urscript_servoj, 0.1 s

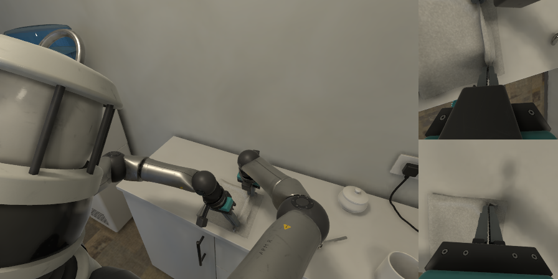R joints 83 20 -103 66 -104 62 52, 568 -84 25, 31 0 -95, 0 -100 -1, 3. L joints 70 21 -89 98 -120 64 -101, 422 -79 23, 24 -34 -91, -7 -94 34, 3. Torso joints 213. Camera 18 -227 676, 70 41 -58, 48 -88 -4
servoj([1.4562, 0.3538, -1.7897, 1.1592, -1.8190, 1.0835, 0.9125]) # right
rq_move(247) # right
servoj([1.2177, 0.3591, -1.5570, 1.7064, -2.0899, 1.1123, -1.7710]) # left
rq_move(245) # left
set_torso([0.213])

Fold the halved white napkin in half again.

servoj([1.4506, 0.3508, -1.7909, 1.1537, -1.8217, 1.0782, 0.9121]) # right
rq_move(241) # right
servoj([1.2641, 0.2556, -1.5970, 1.6489, -2.0988, 1.2561, -1.6990]) # left
rq_move(238) # left
